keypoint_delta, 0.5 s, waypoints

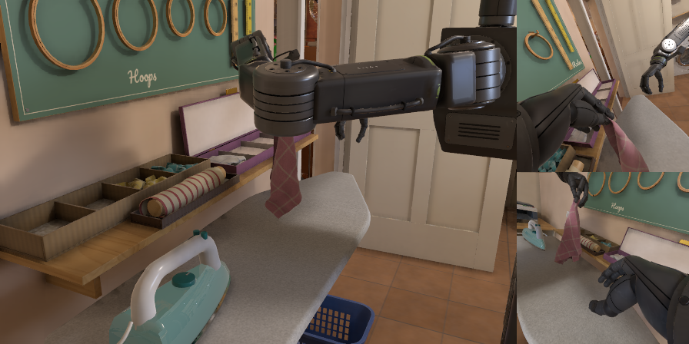R 264 294 1256, -21 85 -48, -97 -23 3, 34, tips 13 16 104, 18 62 105, 3 63 105, -11 63 102, -23 65 92. L 54 165 1077, 36 88 30, 9 28 -95, 0, tips 11 -39 105, 22 -39 105, 4 -42 107, -11 -38 102, -23 -40 92. Base. Camera 1366, 0 30 95, 100 0 0

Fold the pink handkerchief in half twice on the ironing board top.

R468509509525491484515495478t500500500i500501500m500500500r500500500l500500500 L506497507501502487507502487t504478490i494509495m500508496l500500500 B500500500
